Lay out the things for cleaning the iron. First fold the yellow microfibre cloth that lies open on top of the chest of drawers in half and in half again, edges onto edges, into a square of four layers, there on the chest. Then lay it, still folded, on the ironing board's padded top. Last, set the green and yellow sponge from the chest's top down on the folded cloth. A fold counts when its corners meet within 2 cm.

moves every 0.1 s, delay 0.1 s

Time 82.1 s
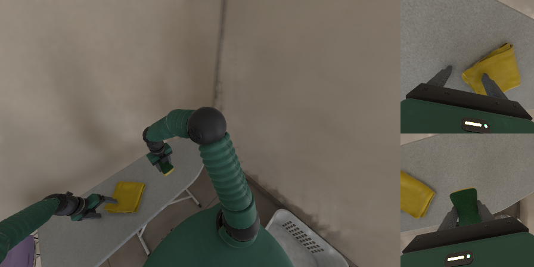C549 R449672341500600500573500568051e502557307 L376700295517597516572477566085e397582235 E457549

L496478494500500499500
L496470495
L496464496501500499500
L497463496501500499500
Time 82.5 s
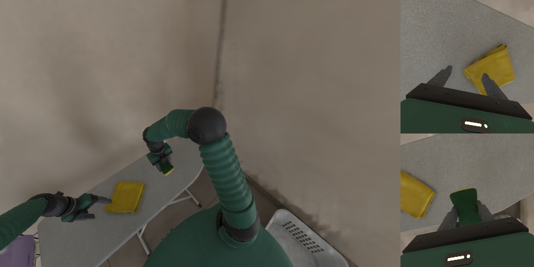C549 R449672341500600500573500568051e502557307 L374690293518597516572476566085e399577231 E457549

L498466496501500499500
L499473497
L500481498500500499500
L500490499
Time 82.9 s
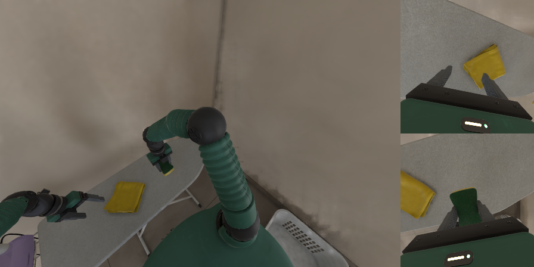C549 R449672342500600500573500568051e502557308 L372678292518597518571474565085e402571227 E457549

L501496499
hold
hold
R497500497 L501500499502501501500
R492501494 L502502499504502503500
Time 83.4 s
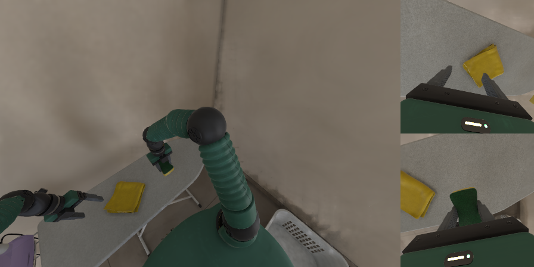C549 R449672342500600500573500568051e502557307 L373676291519597518571474565085e402570227 E457549

R483503489 L502505498507503506500
R476504485 L502506497509503509500
R470506482 L503508495511504511500
R467507480 L504508496513505513500
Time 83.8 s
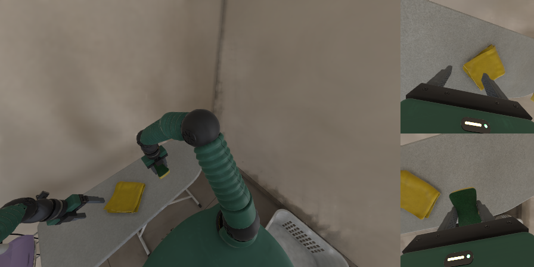C549 R442674337500600500573500568051e498559307 L373679291512596526576474560085e403567222 E457549

R465507479 L503509496514505513500
R465507479 L503509496514505513500
R465508479 L504509495514505513500
R465508479 L504509495514505513500
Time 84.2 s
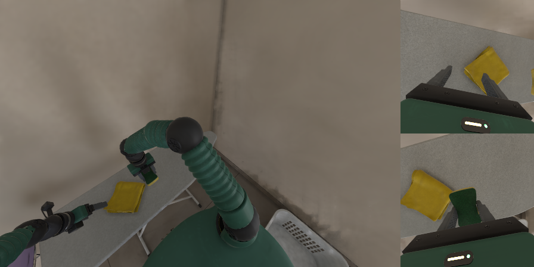C549 R427677329500600500573500568051e487565306 L374683290497590544584479549085e403565213 E457549

R465507479 L504508496514505513500
R465507479 L505508496514505513500
R466508480 L505508496514505513500
R466508481 L505507497514505513500e480532474
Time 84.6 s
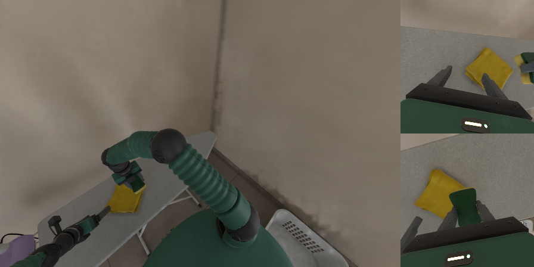C549 R411681320501600500573500568051e477573304 L375688288485578561591487539085e397571201 E457549

R469507482 L505506497512504512500e483532477
R474505484 L505505497511503510500e485532478
R482503488 L504503497508503507500
R489501493 L504501499505502505500
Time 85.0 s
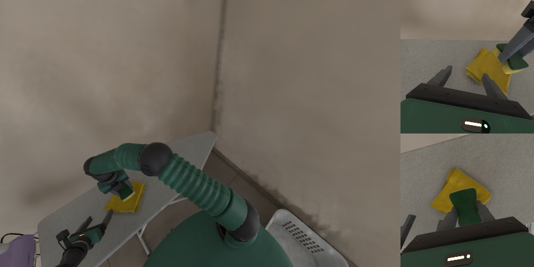C549 R398685313501600500573500568051e468583300 L377691287477562575595497532085e390584191 E457549

R495500497 L503500500503501503500
hold
hold
hold
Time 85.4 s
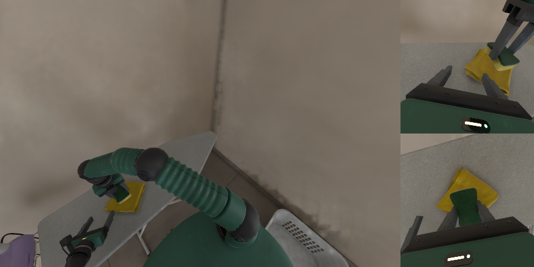C549 R394686311500600500573500568051e466586299 L378692286476557578595500530085e388589188 E457549

R502498500
hold
R502498500
hold
R502498500
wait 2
L502499499502498501500
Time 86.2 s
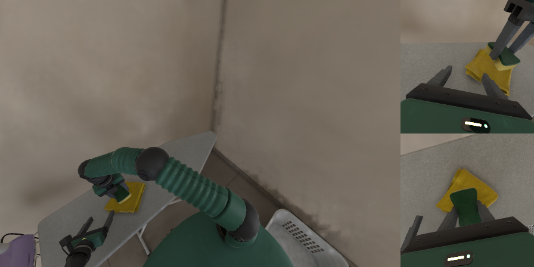C549 R395685311500600500573500568051e466585299 L378692286476557578595500530085e388589188 E457549

L504499498504495502500
L507500497507492503500
L509501496509490505500
L510502495511488506500
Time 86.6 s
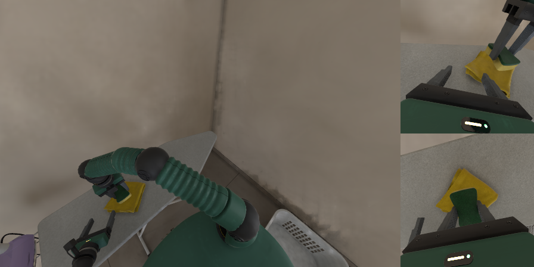C549 R395685311500600500573500568051e466585299 L379692285467550580593500538085e386593187 E457549

L510501494512486507500
L510501494512486507500
L510501494510488506500
L508501495508491504500
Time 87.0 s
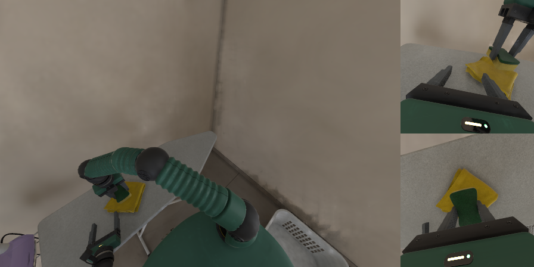C549 R395685311500600500573500568051e466585299 L383694283448533579584501555085e382614186 E457549

L506500497506494503500
L504499499503497502500
hold
hold
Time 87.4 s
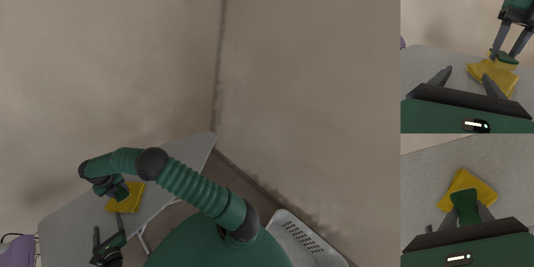C549 R395685311500600500573500568051e466585299 L385694282441526576579500561085e382627187 E457549

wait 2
R502501500
R501504500
R501509500
R500512499
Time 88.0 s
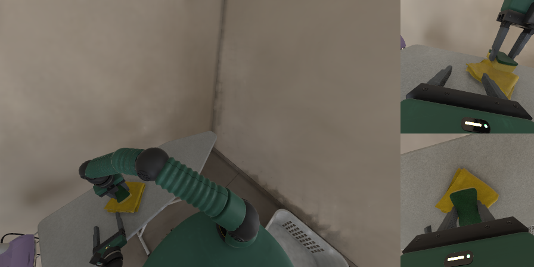C549 R394687311500600500573500568051e465586299 L385694282441526577579500561085e382627187 E457549

R500515498
R500516498500501500500
R500515499
R500513499
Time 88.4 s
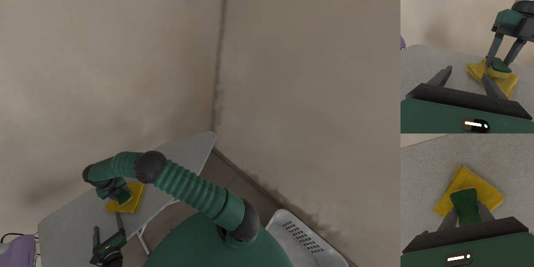C549 R394694310500600500574500568051e463590299 L385694282441526577579500561085e382627187 E457549

R501510500
R501506500
R501503500
hold
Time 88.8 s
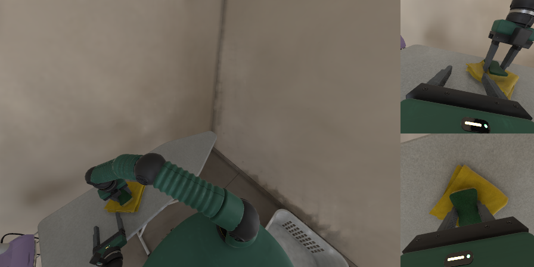C549 R393698310500600500574500567051e462593299 L384694282441526577579500561085e382627187 E457549

R502500500
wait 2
R502500501
R503500502
R505500504
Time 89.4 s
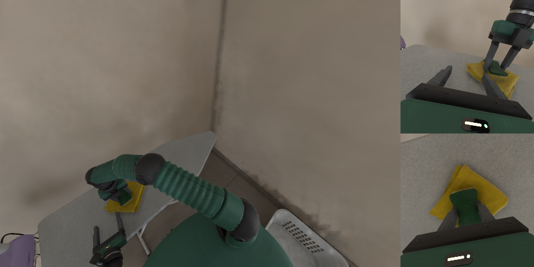C549 R393698310500600500574500567052e462593299 L384694282441526577579500561085e382627187 E457549

R506500506
R506500508
R506499508
R506499507
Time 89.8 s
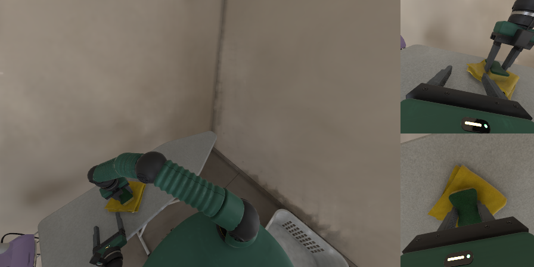C549 R395699312500600500574500567051e463592301 L385694282441526577579500561085e382627187 E457549

R505500505
R504500503
hold
hold
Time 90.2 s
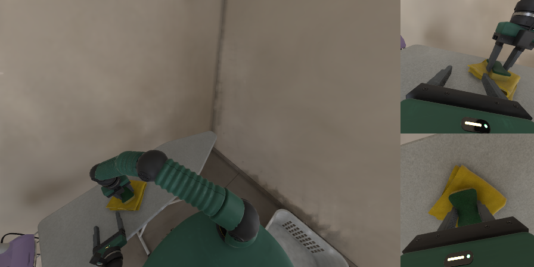C549 R396698313500600500574500567051e464592301 L385694282441526577579500561085e382627187 E457549

R503498502
R503496502
R503494502
R502494501
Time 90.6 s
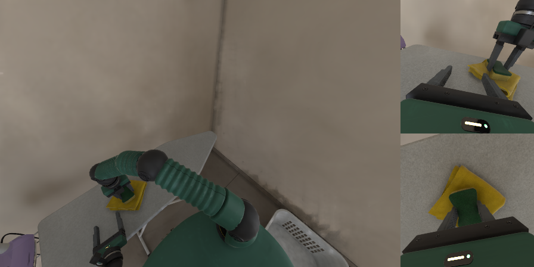C549 R396698314500600500574500567051e464591301 L385694282441526577579500561085e382627187 E457549

hold
R501497500
hold
hold
R504492501
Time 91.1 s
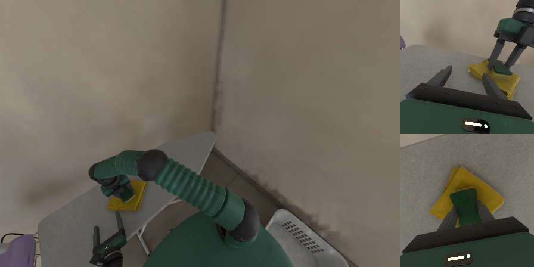C549 R396697314500600500574500567051e464591301 L385694282441526577579500561085e382627187 E457549

R506486502
R509485504500499500500
R513489507
R520493512
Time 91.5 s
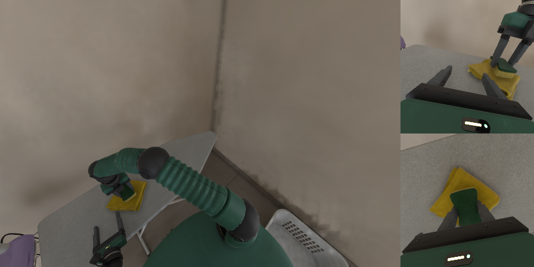C549 R398693315500600500574500568051e466587301 L385694282441526577579500561085e382627187 E457549

R526497516e515487513
R529499519
R529499519
R522500514
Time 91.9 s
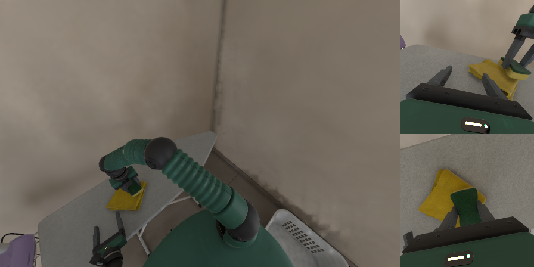C549 R407691321500600500573500568051e472581306 L385694282441526577579500561085e382627187 E457549

R514503509
R507507505
R504510503
R503507502
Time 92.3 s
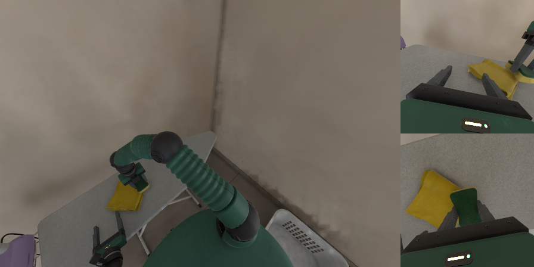C549 R413693326500600500573500568051e475579308 L384694281441526577579500561085e382627187 E457549

R502503502
R502501502
R502499503
R501498504
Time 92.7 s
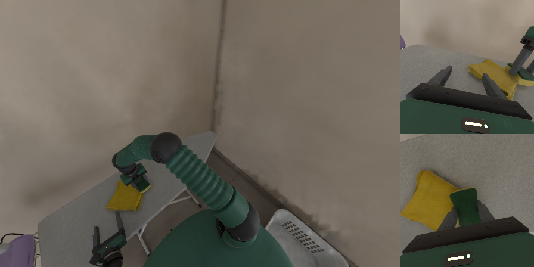C549 R414696327500600500573500568051e474581309 L384694281441526577579500561085e382627187 E457549

R501498505
R501499506
R502499506
R502498504
